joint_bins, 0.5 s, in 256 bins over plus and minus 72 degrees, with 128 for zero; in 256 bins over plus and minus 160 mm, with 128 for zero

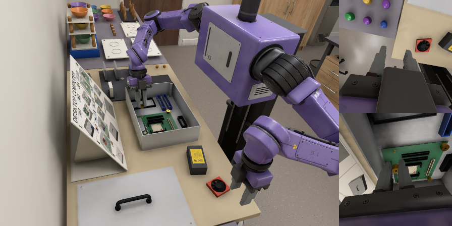R joints 49 64 110 129 -81 -85 -4, 371 -147 82, 0 31 -95, -100 2 0, 16. L joints 138 130 51 140 -50 -146 71, 280 420 170, 0 0 -100, -7 -100 0, 40. Torso joints 785. Base. Camera 652 685 740, -35 -70 -62, -92 39 8

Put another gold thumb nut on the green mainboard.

125 127 128 126 126 129 127 1 128 128 128 128 128 128 128 108 128 128 128 128
